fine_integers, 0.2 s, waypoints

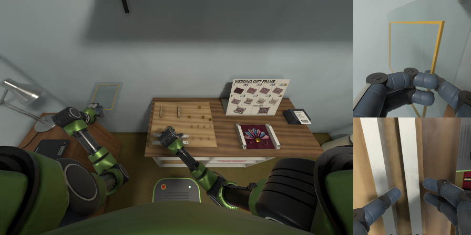R 418 44 868, 0 0 -100, -100 0 0, 31, tips 0 -25 145, 12 23 146, -12 24 146. L 578 485 1061, 93 1 -38, -38 0 -93, 0, tips 0 24 145, 12 19 116, -12 19 116. Base. Head 0 57. Camera 118 2 1654, 53 0 -85, 0 -100 0
41780,4367,86834,22244,-22171,10,3135,0,-2486,14495,1151,2340,14625,-1151,2377,14630,57754,48535,106060,-14866,14841,-9948,0,0,2383,14513,1151,1864,11567,-1152,1863,11569,0,0,0,-16,10011

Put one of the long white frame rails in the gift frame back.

41706,4633,84586,22246,-22173,6,3107,0,-2428,14491,1151,2322,14617,-1152,2325,14620,57740,48511,106129,-14839,14813,-9971,58,0,-102,13450,1151,2401,11440,-1152,2400,11441,1,3,-2,-8,10008
